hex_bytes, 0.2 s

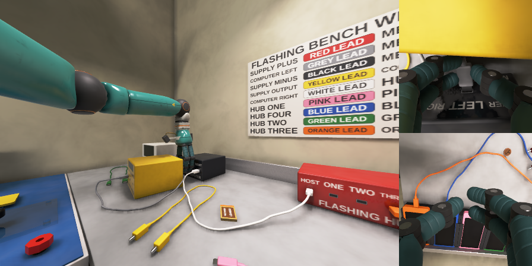R 479 -48 -24, 0 100 0, -85 0 53, 4, tips 0 -11 146, 12 10 147, -12 10 147. L -58 135 524, 7 100 -3, -56 6 82, 9, tips 0 13 145, 12 -12 146, -12 -14 147. Base. Head 22 0. Camera 185, 0 0 100, 100 0 0

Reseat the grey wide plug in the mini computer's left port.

800800800800800800F768008008008008008008008008007DF809805800800800FFF800800800800800800800800800800800800800800
